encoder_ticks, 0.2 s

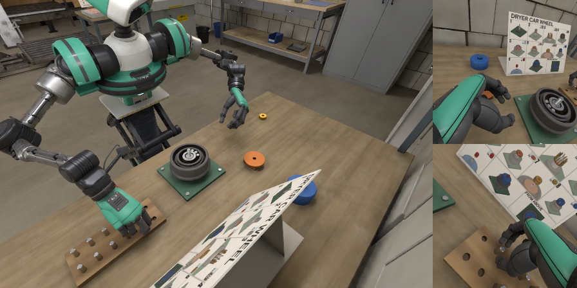R joints 52 60 -38 95 64 -64 9, 585 -322 904, 0 0 -100, 97 26 0, 24, tips 15 29 124, 24 67 125, 6 68 125, -10 40 65, -21 39 59. L joints 42 59 -32 121 69 -50 62, 510 102 993, 0 -74 -67, -100 0 0, 28, tips 15 -25 124, 24 -68 125, 6 -68 125, -10 -41 66, -22 -40 60. Torso joints 230. Base. Camera 942 -367 1471, -53 51 -68, 69 72 0
2636,2734,1617,3131,2782,1319,2147,24,15,29,124,24,67,125,6,68,125,-10,40,65,-21,39,59,2526,2715,1679,3423,2837,1483,2758,28,15,-25,124,24,-68,125,6,-68,125,-10,-41,66,-22,-40,60,230,0,0,2048

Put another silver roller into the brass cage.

2636,2734,1617,3132,2781,1318,2147,27,15,28,124,24,66,125,6,66,125,-10,40,65,-21,39,59,2525,2715,1679,3423,2837,1483,2758,28,15,-25,124,24,-68,125,6,-67,125,-10,-40,65,-22,-40,60,230,0,0,2048
